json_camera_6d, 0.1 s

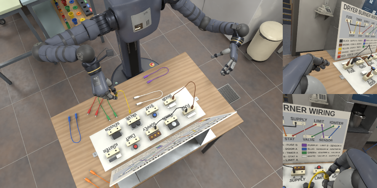R -117 6 961, 46 43 78, 4 87 -50, 1, tips 15 36 124, 16 57 126, 7 45 63, -10 43 56, -22 41 51. L 421 -164 1182, -74 52 43, -27 -81 53, 96, tips 15 12 123, 21 -106 124, 4 -106 125, -13 -107 122, -28 -104 102. Camera 1131, -4 -46 -89
{"right": {"position": [-0.117, 0.006, 0.961], "rotation": [0.885, -0.260, -0.386, 0.037, 0.866, -0.499], "gripper": 0.001, "thumb": [0.015, 0.036, 0.124], "index": [0.016, 0.057, 0.126], "middle": [0.007, 0.045, 0.063], "ring": [-0.010, 0.043, 0.056], "little": [-0.022, 0.041, 0.051]}, "left": {"position": [0.421, -0.164, 1.182], "rotation": [-0.622, -0.275, -0.733, -0.267, -0.806, 0.529], "gripper": 0.096, "thumb": [0.015, 0.012, 0.123], "index": [0.021, -0.106, 0.124], "middle": [0.004, -0.106, 0.125], "ring": [-0.013, -0.107, 0.122], "little": [-0.028, -0.104, 0.102]}}

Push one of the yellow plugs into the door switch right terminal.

{"right": {"position": [-0.117, 0.006, 0.961], "rotation": [0.885, -0.260, -0.386, 0.037, 0.866, -0.499], "gripper": 0.000, "thumb": [0.016, 0.049, 0.120], "index": [0.018, 0.044, 0.121], "middle": [0.007, 0.045, 0.063], "ring": [-0.010, 0.043, 0.056], "little": [-0.021, 0.041, 0.052]}, "left": {"position": [0.421, -0.164, 1.182], "rotation": [-0.622, -0.275, -0.733, -0.267, -0.806, 0.529], "gripper": 0.096, "thumb": [0.015, 0.012, 0.123], "index": [0.021, -0.106, 0.124], "middle": [0.004, -0.106, 0.125], "ring": [-0.013, -0.107, 0.122], "little": [-0.028, -0.104, 0.102]}}
